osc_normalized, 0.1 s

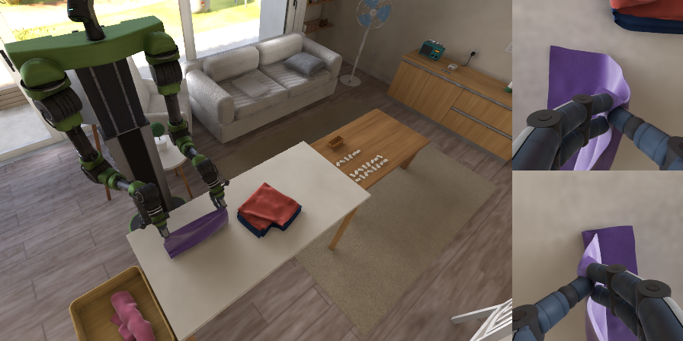R 497 -100 966, 7 0 -100, -99 8 -7, 0, tips 0 -12 145, 12 -1 146, -12 0 146. L 508 195 955, 7 1 -100, 99 11 7, 0, tips 0 17 143, 12 5 144, -12 4 144. Base. Camera 1217 -205 2140, -49 45 -75, 62 78 5

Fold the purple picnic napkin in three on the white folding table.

[0.030, 0.002, 0.016, 0.000, 0.000, 0.000, 1.00, 0.000, 0.000, 0.000, 0.000, 0.000, 0.000, 0.000, 0.000, 0.000, 0.023, 0.003, 0.019, 0.000, 0.000, 0.000, 1.00, 0.000, 0.000, 0.000, 0.000, 0.000, 0.000, 0.000, 0.000, 0.000, 0.000, 0.000, 0.000]
